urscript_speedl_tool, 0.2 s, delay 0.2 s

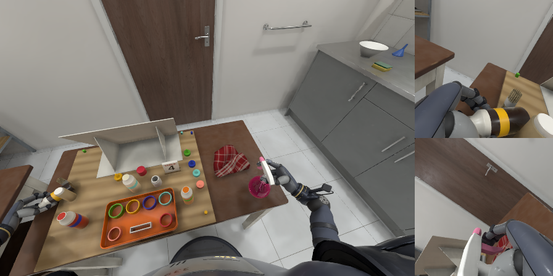R 223 560 285, -100 -6 6, 6 0 100, 52, tips 15 16 124, 23 79 126, 6 86 125, -10 43 56, -22 42 51. L -671 665 207, 52 58 63, 77 0 -63, 37, tips 15 -19 124, 23 -71 126, 5 -71 125, -10 -42 56, -22 -42 51. Base. Camera 701, 0 77 64, 100 0 0

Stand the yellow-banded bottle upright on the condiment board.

speedl(in_tool([0.000, 0.000, 0.000, 0.00, 0.00, 0.00]), a=5) # right
rq_move(1) # right
set_thumb([-0.001, -0.072, 0.000]) # right
set_index([0.002, 0.081, -0.002]) # right
set_middle([0.000, 0.062, 0.000]) # right
set_ring([0.000, -0.008, 0.020]) # right
set_little([0.001, -0.004, 0.015]) # right
speedl(in_tool([0.000, 0.000, 0.000, 0.00, 0.00, 0.00]), a=5) # left
rq_move(195) # left
set_thumb([0.000, 0.000, 0.000]) # left
set_index([0.000, 0.000, 0.000]) # left
set_middle([0.000, 0.000, 0.000]) # left
set_ring([0.000, 0.000, 0.000]) # left
set_little([0.000, 0.000, 0.000]) # left
set_base([0.000, 0.000, 0.00])
